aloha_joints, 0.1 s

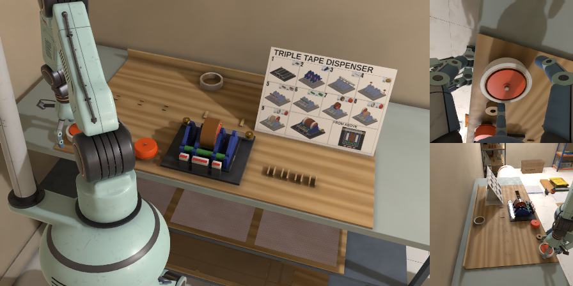R joints -48 30 123 -22 22 81, 262 308 52, 5 0 -100, 97 -22 5, 128, tips 0 -72 147, 63 35 146, -63 36 146. Torso joints 280. Base. Camera -612 -445 1035, 69 21 -69, 32 -95 3
[-0.843, 0.528, 2.140, -0.378, 0.379, 1.409, 0.90, 0.000, -0.072, 0.147, 0.063, 0.035, 0.146, -0.063, 0.036, 0.146, 0.280, 0.000, 0.000, 0.000]

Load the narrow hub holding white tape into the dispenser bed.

[-0.852, 0.526, 2.148, -0.418, 0.371, 1.447, 0.90, 0.000, -0.072, 0.146, 0.063, 0.035, 0.146, -0.062, 0.036, 0.146, 0.280, 0.000, 0.000, 0.000]
